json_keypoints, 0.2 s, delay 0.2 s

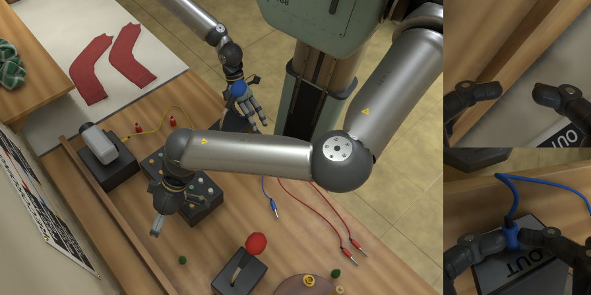R 134 -134 43, 19 42 -89, 10 89 44, 8, tips 0 -19 129, 23 78 145, 0 7 133, -23 77 145. L 602 -54 160, 43 -7 -90, 83 42 36, 25, tips 0 23 129, 23 -102 130, 0 -20 130, -23 -101 131. Base. Camera 737 265 1004, -41 -34 -85, -63 78 -1
{"right": {"points": [110.5, -184.4, 149.7, 132.5, -146.5, 37.0, 135.3, -121.4, 49.6], "thumb": [0.0, -18.5, 129.5], "index": [23.0, 78.1, 145.0], "middle": [0.0, 7.4, 133.2], "ring": [-23.0, 77.2, 145.1]}, "left": {"points": [550.6, -45.6, 268.4, 620.8, -44.3, 168.5, 583.1, -63.3, 152.0], "thumb": [0.0, 22.5, 128.7], "index": [23.0, -101.8, 130.0], "middle": [0.0, -20.5, 130.2], "ring": [-23.0, -100.6, 131.0]}, "base": [0.0, 0.0, 0.000]}

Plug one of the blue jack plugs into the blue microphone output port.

{"right": {"points": [112.1, -184.1, 148.7, 133.5, -151.3, 33.6, 137.4, -116.2, 51.0], "thumb": [0.0, -24.8, 129.3], "index": [23.0, 86.1, 141.0], "middle": [0.0, 16.2, 131.8], "ring": [-23.0, 85.2, 141.1]}, "left": {"points": [550.9, -45.5, 268.2, 621.1, -44.2, 168.2, 583.4, -63.2, 151.8], "thumb": [0.0, 22.3, 128.6], "index": [23.0, -102.9, 129.3], "middle": [0.0, -20.8, 130.3], "ring": [-23.0, -103.9, 127.6]}, "base": [-0.2, 0.0, 0.000]}
